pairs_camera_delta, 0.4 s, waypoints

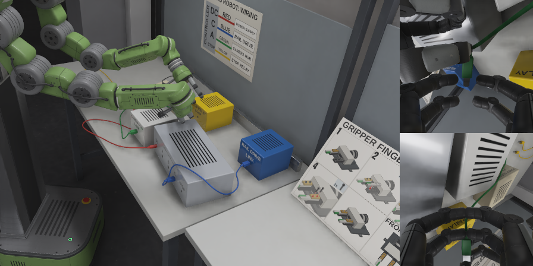R -79 -91 1477, -7 12 99, -54 -84 6, 0, tips 18 -6 129, 18 4 129, -18 7 131, -18 -8 131. L -4 -124 1469, 54 84 -3, 6 0 100, 24, tips 18 21 130, 18 -19 130, -18 -18 130, -18 18 130. Base. Camera 1726, 7 -82 -57

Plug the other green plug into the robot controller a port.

R: position x=+1 y=+1 z=+0 rotation rx=+0.0 ry=+0.2 rz=-0.1 grip=+1 thumb thumb_x=+0 thumb_y=+13 thumb_z=-10 index index_x=+0 index_y=-21 index_z=-17 middle middle_x=+0 middle_y=-24 middle_z=-20 ring ring_x=+0 ring_y=+25 ring_z=-20 | L: position x=-3 y=-4 z=+0 rotation rx=+0.3 ry=+0.0 rz=-0.1 grip=-1 thumb thumb_x=+0 thumb_y=-1 thumb_z=+0 index index_x=+0 index_y=-1 index_z=+1 middle middle_x=+0 middle_y=-2 middle_z=+0 ring ring_x=+0 ring_y=+2 ring_z=+0 | base forward=+0 left=+0 turn_left=+0.0
